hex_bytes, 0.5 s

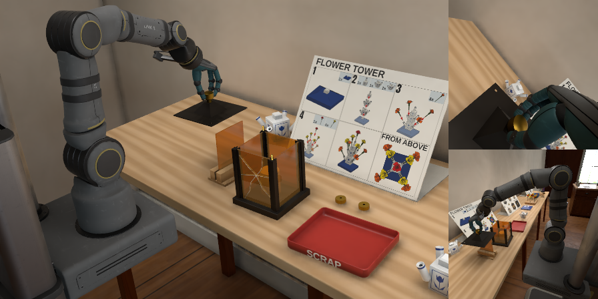R -98 555 1437, 2 100 -2, 70 0 71, 20, tips 12 20 104, 20 52 105, 5 54 105. Base. Camera 793, -4 45 89, 100 10 0

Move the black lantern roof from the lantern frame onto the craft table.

B0C84CCAB8037E986CEE18038097F28008008007FF7F27F6800800800
